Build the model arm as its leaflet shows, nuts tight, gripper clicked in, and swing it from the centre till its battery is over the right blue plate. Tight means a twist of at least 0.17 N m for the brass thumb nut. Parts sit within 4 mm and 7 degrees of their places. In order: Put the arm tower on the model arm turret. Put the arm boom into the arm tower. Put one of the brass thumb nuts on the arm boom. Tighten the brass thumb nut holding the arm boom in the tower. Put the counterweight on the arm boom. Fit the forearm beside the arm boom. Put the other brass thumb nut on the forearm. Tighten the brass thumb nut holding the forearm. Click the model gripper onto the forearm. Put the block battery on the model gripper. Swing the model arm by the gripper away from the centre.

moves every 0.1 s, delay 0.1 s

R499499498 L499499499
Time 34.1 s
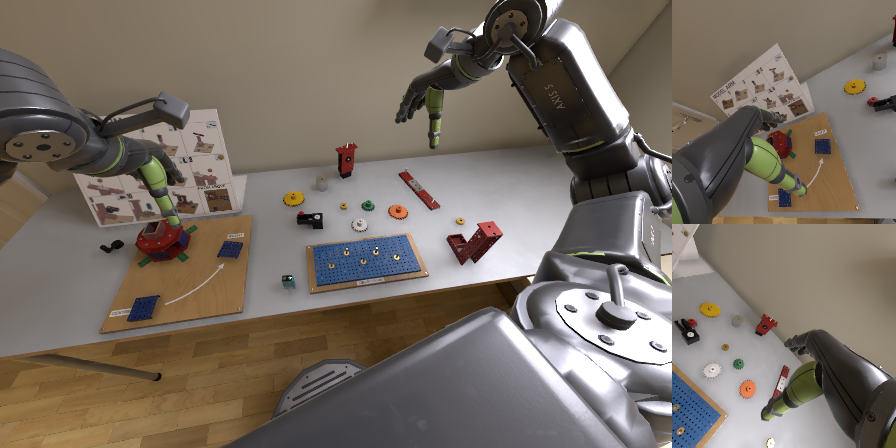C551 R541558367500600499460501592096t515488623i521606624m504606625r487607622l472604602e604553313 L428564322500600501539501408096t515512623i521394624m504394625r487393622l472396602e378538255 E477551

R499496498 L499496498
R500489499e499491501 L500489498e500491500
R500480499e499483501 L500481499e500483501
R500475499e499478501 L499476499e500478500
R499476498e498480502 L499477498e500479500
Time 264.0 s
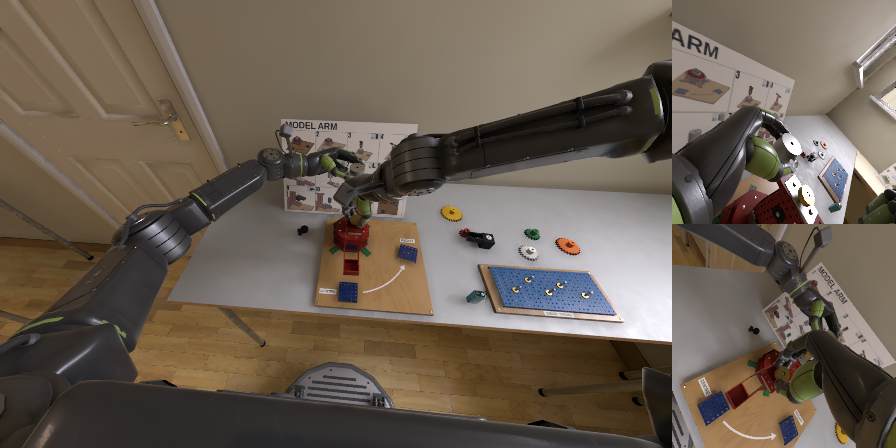C551 R509592334497600496461502592017t510529624i524559624m507564626r489543556l478541551e589511293 L512589375588524460459501409032t516477624i524430625m507430625r490457556l478458551e417578309 E505550

R503501500499552498500e454490513
R504501500499549498500t504508498i500499500e456496513
R505500498500530498500t504504499m498494498e474502509
R506500497t503500500r500499500
R507500496499503499500t501494502i500505501m499498499r500498505l501498505
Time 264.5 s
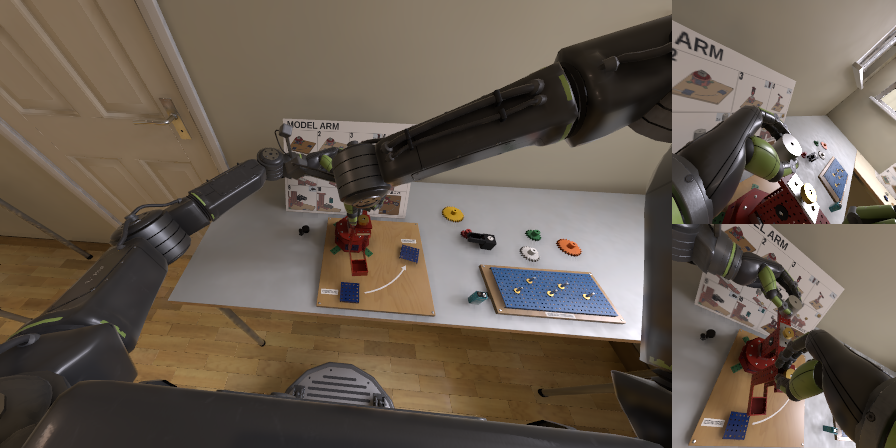C551 R509592334497600498531503595010t514536622i524558624m508564626r490543557l478541552e572508298 L512589374589524460459501409032t516479625i524432625m506432625r490457556l478458551e418578308 E505550

Rt500495502m498498499 Li499507498m500505499
Rl500499504
Rt500491501i500508501m498504499r500500502l500500502
Rt500491500i500509500m498506498r500500502l500500502
Ri500507500m497507498r500500502
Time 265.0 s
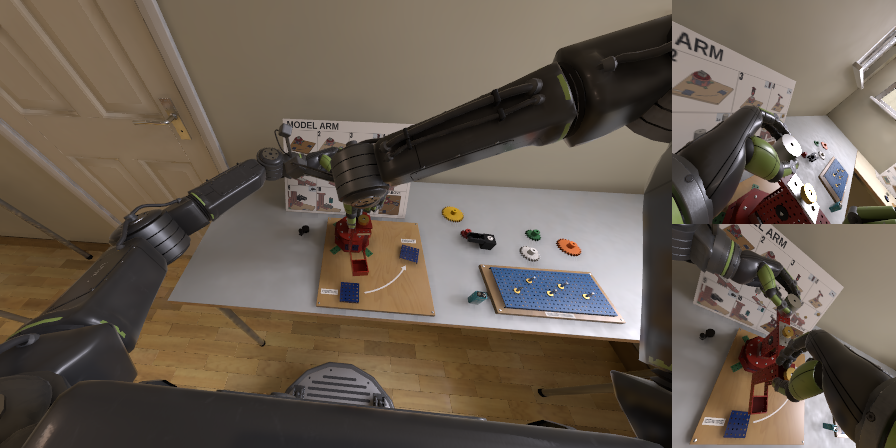C551 R509592334497600497532503595024t515527625i524566625m508567625r490541563l479539557e572509298 L512589374589524460459501409032t516479625i523432624m507432625r490457556l478458551e418578308 E505550

Rm497506499r500500502l500500502
R507499500m497505500
Rm497506502r500499501 Lt502477494
Rm500502502r500499501
Rm501498501
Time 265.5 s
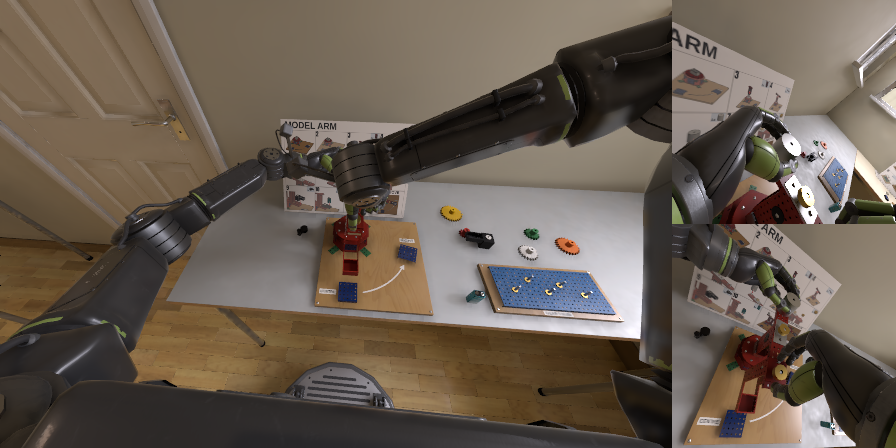C551 R510592334497600497533504594035t515522624i524571625m504574625r490541565l478539559e570509299 L512589374588524460458501409032t515478624i523431625m507431625r490457556l478458551e417578309 E505550

Rm502497500
Rm501498500 Lt501479494m499508497
hold
hold
R501499499t501502500i500499500m500499500
R500498500501499501500t501507499i500496499m500497499r500500499l501500499
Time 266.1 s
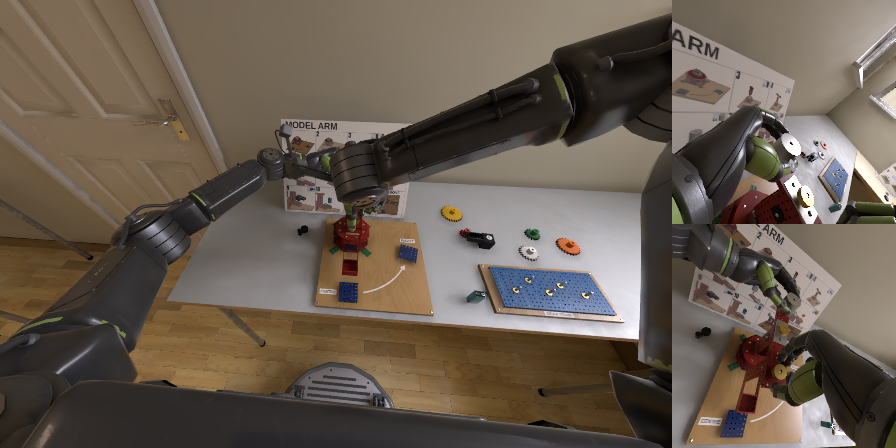C551 R510592334498600497533503594034t515522624i524572625m506572625r490540566l478539559e570509299 L512589374588524460458501409032t515477624i523430625m506430625r490457556l478458551e417578309 E505550

R500497500501497501500t501507499r500500498l501500498
R501497499501492501500t500506499m500497500r500500498
R501497499501475501500t500505499i500498500m500498500r500500498l500500498
R501497499501457501500t500506499i500497500m500497500r500501498e540508490
R502498499501451501500t500495501i500501501m500501501r500500502l500500502
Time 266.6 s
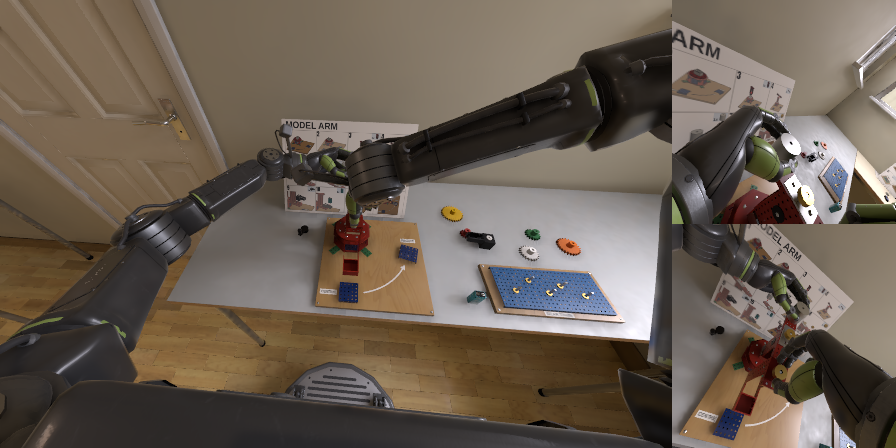C551 R509591334497600497506503600024t515529623i524568625m506568625r490540563l479539557e576509297 L512589374588524460459501409032t515477624i523430625m506430626r490457556l478458551e417578308 E505550

R502498499502450501500t499493501r500500502l500500502 Lt502481495
R501499499502456501500t499493501r500500502e526507489
R500499499501464501500t500498500m500502500r500500501l500500501
R499498499501468501500t500501500r500500501
R500499499501469502500e516524501
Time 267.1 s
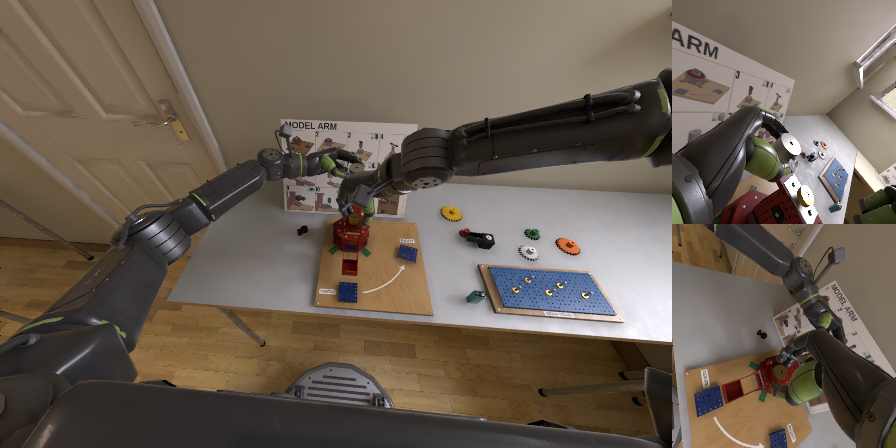C551 R509591334498600497432501573031t515523624i524569625m506569625r490540565l478539559e592513292 L512589374588524460458501409032t515477624i523430625m506430626r490457556l478458551e417578309 E505550

R500499499501469502500e517540506
R501499499501468501500
R502499499501467500500
R501500499502463500500
R499500498502459501500
